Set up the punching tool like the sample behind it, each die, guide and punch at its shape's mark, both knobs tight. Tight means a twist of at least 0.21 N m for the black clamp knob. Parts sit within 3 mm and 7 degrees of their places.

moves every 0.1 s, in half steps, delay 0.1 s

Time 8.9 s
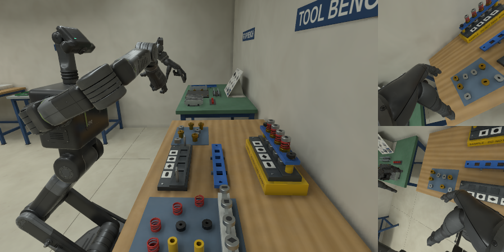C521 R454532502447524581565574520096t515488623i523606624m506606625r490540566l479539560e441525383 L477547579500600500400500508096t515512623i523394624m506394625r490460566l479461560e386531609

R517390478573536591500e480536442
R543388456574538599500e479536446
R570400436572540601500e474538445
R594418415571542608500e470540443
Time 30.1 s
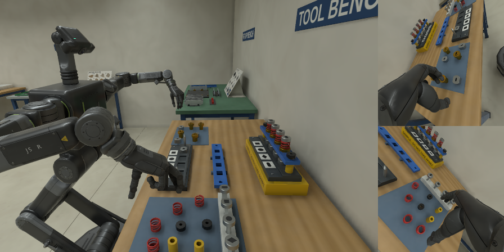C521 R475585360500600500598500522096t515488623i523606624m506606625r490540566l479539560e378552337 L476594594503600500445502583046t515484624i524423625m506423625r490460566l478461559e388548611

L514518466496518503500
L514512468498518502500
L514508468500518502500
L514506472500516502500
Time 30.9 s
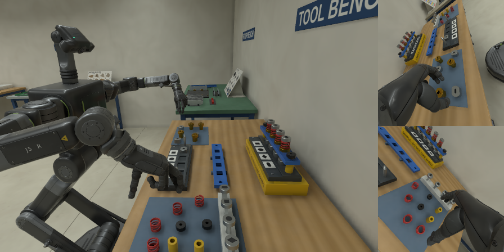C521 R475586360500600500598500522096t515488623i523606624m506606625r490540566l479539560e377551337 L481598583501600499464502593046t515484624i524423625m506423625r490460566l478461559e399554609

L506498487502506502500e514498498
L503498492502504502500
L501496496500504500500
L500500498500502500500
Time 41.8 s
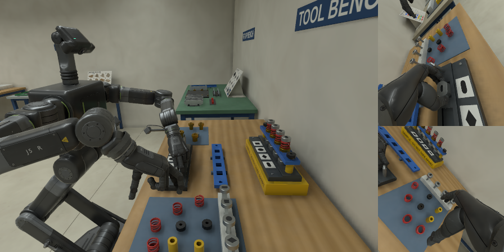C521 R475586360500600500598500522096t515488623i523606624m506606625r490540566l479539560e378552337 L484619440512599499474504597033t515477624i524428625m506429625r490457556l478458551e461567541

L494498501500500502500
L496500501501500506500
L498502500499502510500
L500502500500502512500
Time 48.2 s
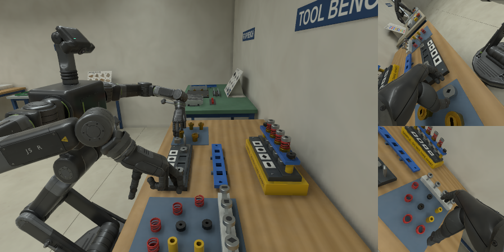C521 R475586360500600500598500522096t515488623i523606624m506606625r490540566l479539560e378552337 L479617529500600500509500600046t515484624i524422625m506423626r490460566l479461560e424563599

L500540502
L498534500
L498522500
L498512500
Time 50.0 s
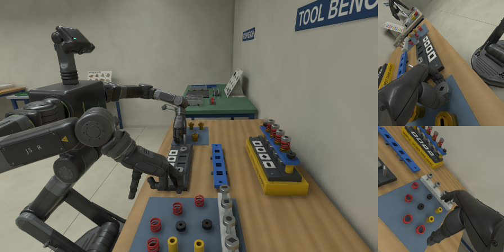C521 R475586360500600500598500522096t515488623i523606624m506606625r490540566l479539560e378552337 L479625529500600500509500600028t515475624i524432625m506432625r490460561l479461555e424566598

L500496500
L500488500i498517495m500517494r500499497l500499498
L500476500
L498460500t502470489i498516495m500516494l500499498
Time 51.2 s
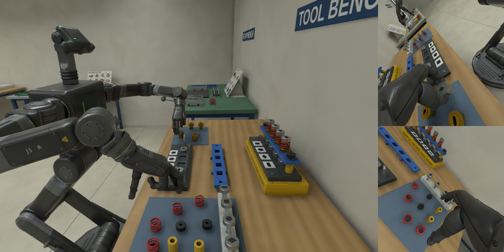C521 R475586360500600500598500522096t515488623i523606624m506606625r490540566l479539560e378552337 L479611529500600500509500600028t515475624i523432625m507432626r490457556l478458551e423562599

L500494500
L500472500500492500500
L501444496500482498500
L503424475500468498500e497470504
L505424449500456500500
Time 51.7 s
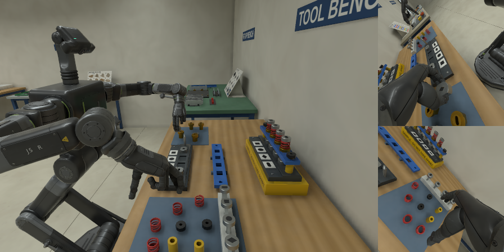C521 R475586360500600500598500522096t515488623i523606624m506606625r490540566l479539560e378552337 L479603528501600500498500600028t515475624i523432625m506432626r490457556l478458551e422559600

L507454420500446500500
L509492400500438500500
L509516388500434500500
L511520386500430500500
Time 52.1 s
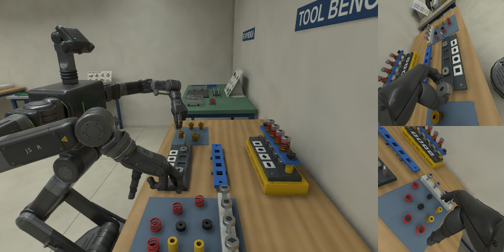C521 R475586360500600500598500522096t515488623i523606624m506606625r490540566l479539560e378552337 L481599509500600501459499591028t515475624i523432625m506432626r490457556l478458551e430557596

L511524388500428498500
L511526388500428498500e587508414
L511528386498428498500
L513526385498430498500
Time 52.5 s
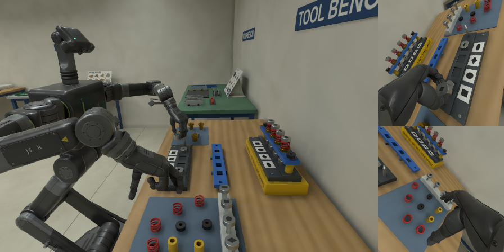C521 R475586360500600500598500522096t515488623i523606624m506606625r490540566l479539560e378552337 L484604487500600500421499561028t515475624i523432625m506432626r490457556l478458551e446559579

L511526388500434498500
L511526388502438498500
L510530396502448498500e549520350
L507534404500458498500
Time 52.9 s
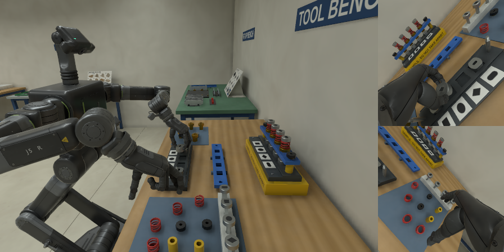C521 R475586359500600500598500522096t515488623i523606624m506606625r490540566l479539560e378552337 L486610464500600500403500524028t515475624i523432625m506432626r490457556l478458551e460564551

L504538437500472498500
L500536470500484500500
L499522496
L498506502
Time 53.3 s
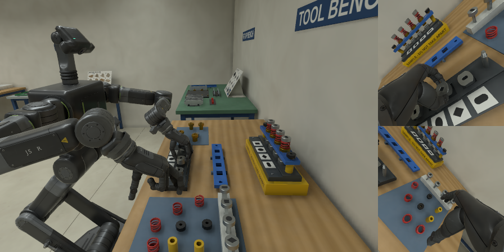C521 R475586360500600500598500522096t515488623i523606624m506606625r490540566l479539560e378552337 L487617455500600501401500511028t515475624i523432625m506432626r490457556l478458551e461568538

hold
hold
hold
hold
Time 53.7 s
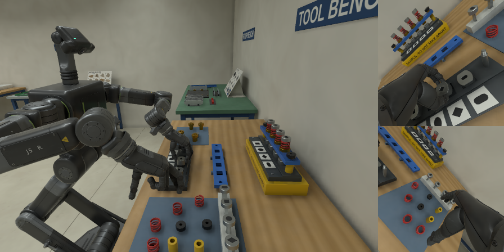C521 R475586360500600500598500522096t515488623i523606624m506606625r490540566l479539560e378552337 L487617455500600501401500511028t515475624i523432625m506432626r490457556l478458551e461568538

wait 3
L496498503500496498500
L496502503502492498500
L494504503
L498504502
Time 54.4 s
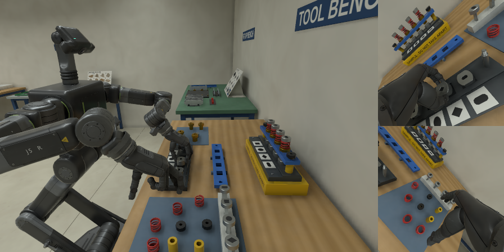C521 R475586360500600500598500522096t515488623i523606624m506606625r490540566l479539560e378552337 L487618455501600501400501508028t515475624i523432625m506432626r490457556l478458551e461569537

L498504500
L500504498
L500502498
L502500502
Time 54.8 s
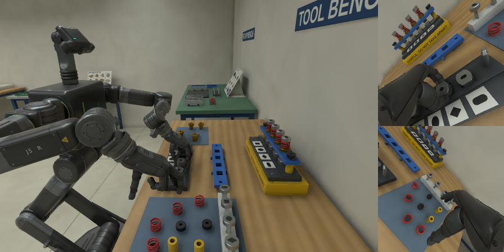C521 R475586360500600500598500522096t515488623i523606624m506606625r490540566l479539560e378552337 L487619455501600501400501507028t515475624i523432625m506432626r490457556l478458551e461570537

L501498506t502471490i499514496
L499500508
L497498508
L495498507500498500500
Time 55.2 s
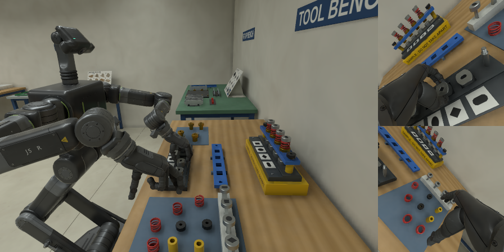C521 R475586360500600500598500522096t515488623i523606624m506606625r490540566l479539560e378552337 L487619455501600501400501507028t514475624i524432625m506432626r490457556l478458551e461570537

L494498503
L494500499
L498500498
L500500498
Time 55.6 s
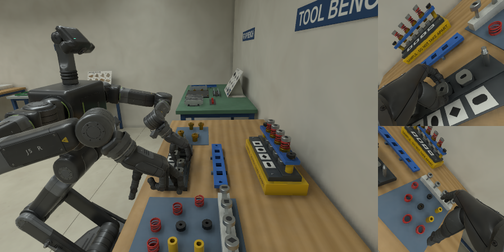C521 R475586360500600500598500522096t515488623i523606624m506606625r490540566l479539560e378552337 L486620455501600501400501506028t514475624i524432625m506432626r490457556l478458551e461570537

L500500500
L499502504
L499504504
L499504504
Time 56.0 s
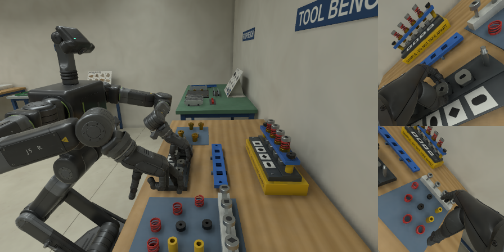C521 R475586360500600500598500522096t515488623i523606624m506606625r490540566l479539560e378552337 L487621455501600502400501507028t514475624i524432625m506432626r490457556l478458551e461571537

hold
hold
Lt502478494i499510498m499511496
Lt501492499i500503500m500504499
Lt500501500i500499500m500499500
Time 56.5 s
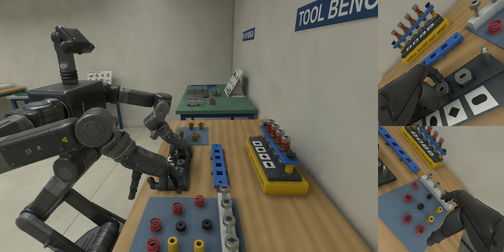C521 R475586360500600500598500522096t515488623i523606624m506606625r490540566l479539560e378552337 L487621455501600501400501507028t514476624i524432626m506432626r490457556l478458551e461571537

L498504502t500501500m500499500
Lt500501500i500498500m500498500
Lt500502500i500498500m500498500
Lt500506500i500494500m500494500r500501501l500501501
Lt501508500i500491500m500492500r500501502l500501504
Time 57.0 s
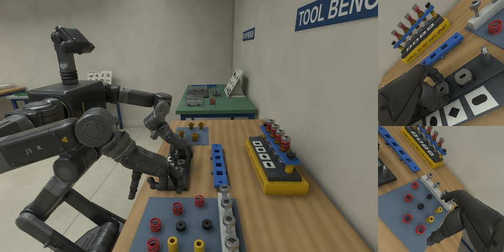C521 R475586360500600500598500522096t515488623i523606624m506606625r490540566l479539560e378552337 L487621455501600501400501507033t514478624i524430626m506429626r490457556l478459551e461571537

Lt501508500i499491499m500492499r500502506l500501503
Lr500501504l501501505
L498498502t501500500i500501500m500495500l501501504
L498486502t500497500i500500501m500497501r500500505l501501504
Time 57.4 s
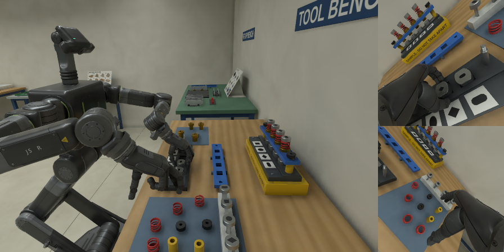C521 R475586360500600500598500522096t515488623i523606624m506606625r490540566l479539560e378552337 L487621455501600501400501507049t515485624i523420625m506423624r490459561l478460556e461571537

L498470502t501490499i500503500m500503500r500500504e504478499
L500454502t501483498i500506500m500509499r500499500l500499498
L498446502t501480496i499509499m500511498r500500497l501500497
L498450502t499505501i500501500m500499501r500501502l500500501
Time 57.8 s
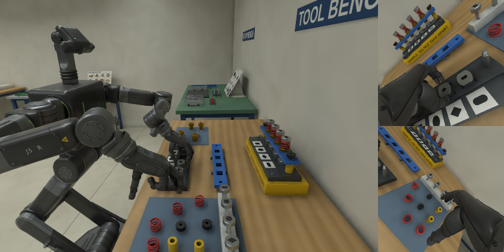C521 R475586360500600500598500522096t515488623i523606624m506606625r490540566l479539560e378552337 L487615455501600502400501507031t516472623i523426625m506427624r490459563l478460557e461567537

L498458502t499514502i501497500r500500502
L498476502r500500502l500500502
Lr500500501
Lm500499500
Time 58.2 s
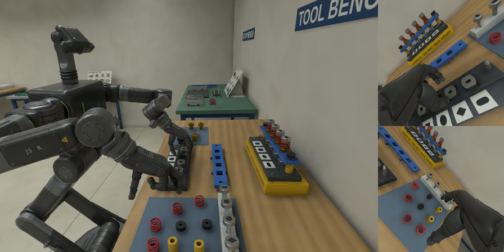C521 R475586360500600500598500522096t515488623i523606624m506606625r490540566l479539560e378552337 L486609455501600501400501507042t515481624i524424625m506424625r490460565l478461559e462564537

hold
hold
L503486524500498500500t500505500i500494500m500495500
L508474547500496500500
L517470582498492500500t500504500e491482572
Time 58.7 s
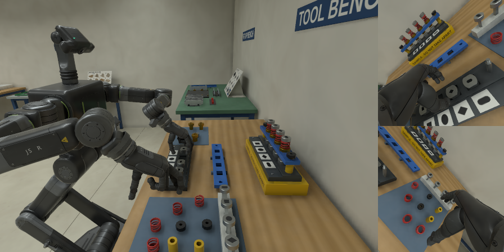C521 R475586359500600500598500522096t515488623i523606624m506606625r490540566l479539560e378552337 L487606459501600502400501505051t515486624i524420625m506420625r490460566l479461559e462563540

L522478604498488500500e485482587
L524484618500486500500
L522486618500484500500
L522484618500482500500
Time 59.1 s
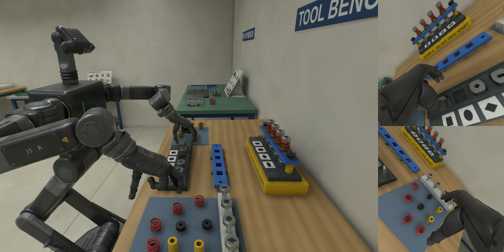C521 R475586360500600500598500522096t515488623i523606624m506606625r490540566l479539560e378552337 L492603481501600501400501496053t515487624i524419625m506419625r490460566l479461559e457561559

L524486618500482500500e459490588
L524488618500482500500e456486581
L526488618500480500500e452490579
L524488618500480500500e449492573
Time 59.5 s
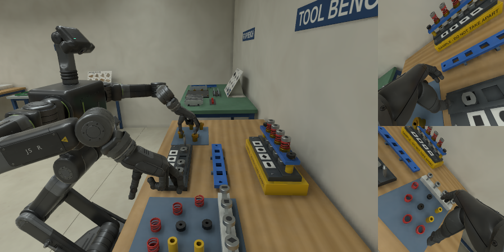C521 R475586360500600500598500522096t515488623i523606624m506606625r490540566l479539560e378552337 L497601504501600501401501483053t515487624i524419625m506419625r490460566l479461559e448559576

L524488618500480500500e447490570
L524488618500482500500
L524488620500482500500
L524494620500482500500
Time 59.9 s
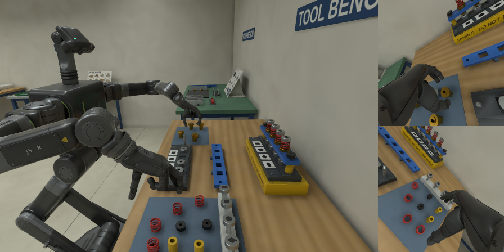C521 R475586360500600500598500522096t515488623i523606624m506606625r490540566l479539560e378552337 L502599527501600500404501471053t515487624i524418625m506419625r490460566l479461559e438557589

L521506614500484500500
L517538595500486500500
L511566565500488500500e472514520
L506572531500492500500
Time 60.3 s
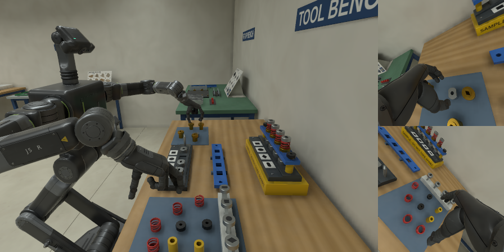C521 R475586360500600500598500522096t515488623i523606624m506606625r490540566l479539560e378552337 L506605546500600500408500461053t515487624i524418625m506419625r490460566l479461559e429559596

L504558512
L500530500500498500500
hold
L498500500
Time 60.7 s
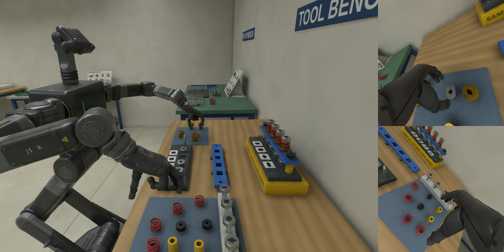C521 R475586360500600500598500522096t515488623i523606624m506606625r490540566l479539560e378552337 L506613547500600500409500459053t515487624i524418625m506419625r490460566l479461559e429561596

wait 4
L500498500
hold
hold
L500512498500498498500
L500524498500496498500
L498538498500494500500
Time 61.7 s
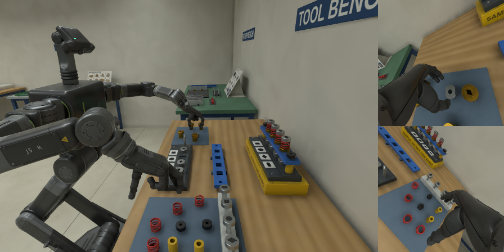C521 R475586360500600500598500522096t515488623i523606624m506606625r490540566l479539560e378552337 L506614547501600500409501459053t515487624i524418625m506419625r490460566l479461559e429562595

L498538500
L498540500
L500532500
L500522500
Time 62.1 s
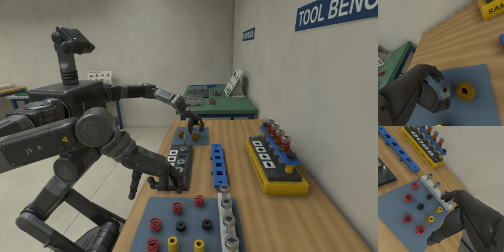C521 R475586360500600500598500522096t515488623i523606624m506606625r490540566l479539560e378552337 L506622547500600500410500456053t515487624i524418625m506419625r490460566l479461559e430565594

L500512502
hold
hold
hold
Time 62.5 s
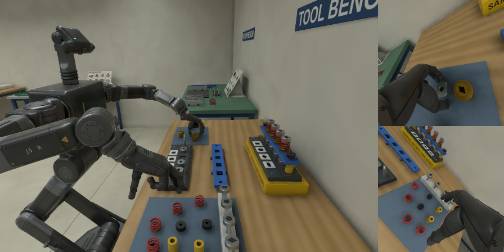C521 R475586360500600500598500522096t515488623i523606624m506606625r490540566l479539560e378552337 L507625547500600500410501457053t515487624i524418625m506419625r490460566l479461559e430566594

L498498500t500493500i500506500m500506500
Lt500488500i500511500m500511500
Lt500488500i500512500m500512500
Lt500490500i500511500m500511500
Lt501495499i499501500m500502499
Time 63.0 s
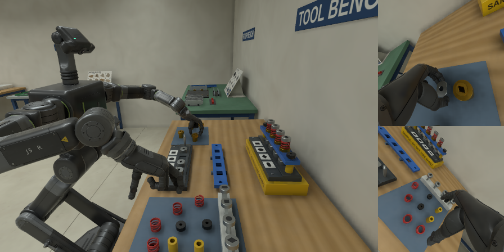C521 R475586360500600500598500522096t515488623i523606624m506606625r490540566l479539560e378552337 L506625547501600500410501457036t515479625i524428625m506428626r490460566l479461559e430566594

Lt502481495i498506498m499507496r500500498l500500498
Lt503469490i498511497m499513494r500500497l501500497
Lt503468489i498514496m499515494r500500497
Lt503467489i498518496m500518494r500500497l501499498
